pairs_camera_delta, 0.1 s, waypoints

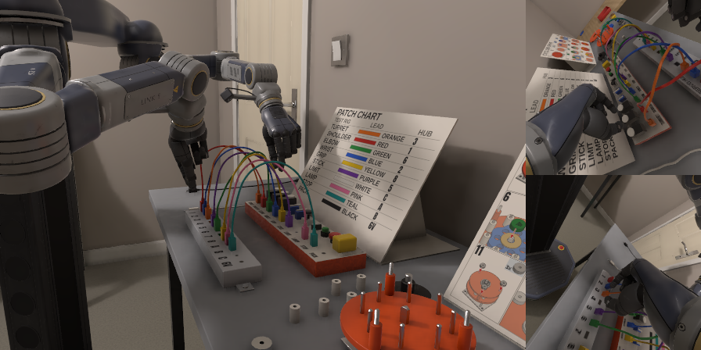R -149 13 814, 18 94 28, -35 -20 91, 8, tips 15 30 124, 15 64 125, 6 43 74, -10 40 66, -22 40 59. L 37 -25 956, 8 97 25, -35 -21 91, 9, tips 15 -29 125, 15 -63 125, 6 -43 74, -10 -40 66, -22 -39 59. Base. Camera 316, 0 -98 -22

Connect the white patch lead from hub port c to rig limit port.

R: position x=-16 y=-18 z=+45 rotation rx=-2.5 ry=-1.8 rz=+7.6 grip=-1 thumb thumb_x=+0 thumb_y=+0 thumb_z=+0 index index_x=+0 index_y=+0 index_z=+0 middle middle_x=+0 middle_y=+0 middle_z=+0 ring ring_x=+0 ring_y=+0 ring_z=+0 little little_x=+0 little_y=+0 little_z=+0 | L: position x=-11 y=-8 z=+34 rotation rx=+2.8 ry=+1.6 rz=-7.0 thumb thumb_x=+1 thumb_y=-1 thumb_z=-1 index index_x=+1 index_y=+0 index_z=+0 middle middle_x=+0 middle_y=+0 middle_z=-1 ring ring_x=+0 ring_y=+0 ring_z=+0 little little_x=+1 little_y=+0 little_z=-1 | base forward=+0 left=+0 turn_left=+0.0
